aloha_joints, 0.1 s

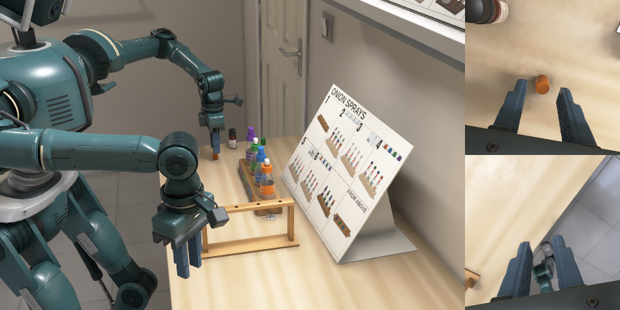R joints 107 45 -114 66 -74 85 -147, 564 -361 1018, 0 0 -100, -26 -97 0, 24. L joints 67 80 -82 121 -101 80 -109, 351 351 893, 0 0 -100, 50 -87 0, 34. Torso joints 410. Base. Camera 878 -1020 1575, -29 85 -44, 95 31 -4
[1.173, 1.398, -1.435, 2.108, -1.762, 1.389, -1.897, 0.31, 1.873, 0.787, -1.983, 1.158, -1.299, 1.482, -2.564, 0.22, 0.410, 0.000, 0.000, 0.000]

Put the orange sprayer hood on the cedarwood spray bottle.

[1.134, 1.386, -1.456, 2.093, -1.801, 1.340, -1.890, 0.31, 1.874, 0.788, -1.983, 1.159, -1.299, 1.482, -2.564, 0.22, 0.410, 0.000, 0.000, 0.000]
